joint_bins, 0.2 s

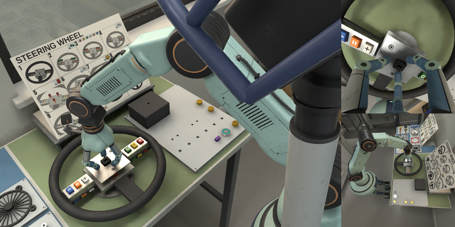R joints -22 31 91 -6 49 119, 493 198 82, 2 -1 -100, -6 -100 1, 40, tips 0 -28 147, 24 14 147, -24 14 147. Torso joints 255. Base. Camera -84 494 823, 51 -53 -68, -75 -66 -5

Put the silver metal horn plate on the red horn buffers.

128 126 128 128 131 128 73 128 128 128 128 128 128 128 128 128 128 128 128 128
